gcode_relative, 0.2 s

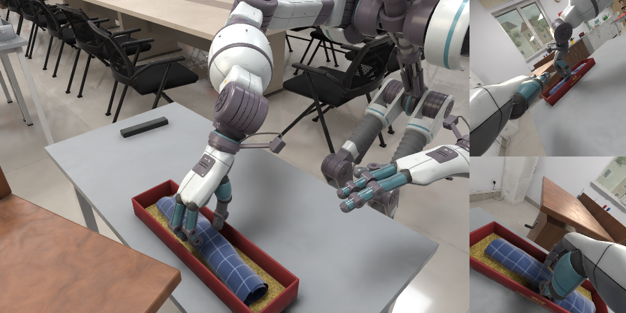R 1002 133 841, 0 0 -100, 100 2 0, 35, tips 22 31 153, 30 86 154, 6 88 154. L 757 379 893, 35 -14 -93, -86 35 -38, 35, tips 73 -128 92, 38 -177 120, 6 -189 126. Base. Camera 1303 581 1363, -54 -64 -55, -76 65 -2

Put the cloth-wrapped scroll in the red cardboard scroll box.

T1 G91 G1 X-0.2 Y0.7 Z8.6 A0.0 B0.0 C0.0 S40.4
T1 M100 (index) 1.0 -1.0 0.5
T2 G91 G1 X0.0 Y0.0 Z0.0 A0.0 B0.0 C0.0 S34.5
